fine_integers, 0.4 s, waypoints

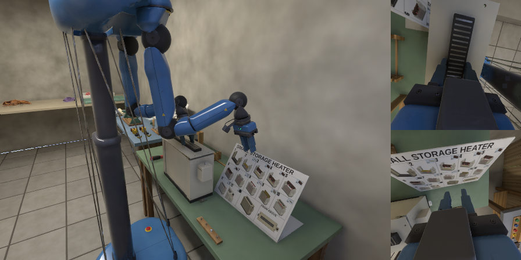R 405 -439 336, 25 -17 -95, 3 -98 18, 27. L 272 -112 280, 0 -37 -93, -100 0 0, 44. Base. Camera -237 -1031 708, 49 81 -32, 86 -52 0
40526,-43918,33612,29383,828,3611,2673,27198,-11186,28022,20151,-20160,3813,4368,0,0,0

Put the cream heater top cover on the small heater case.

40543,-43923,33602,29384,829,3609,2673,27763,-10503,27445,20281,-20293,3555,3377,2,-1,0
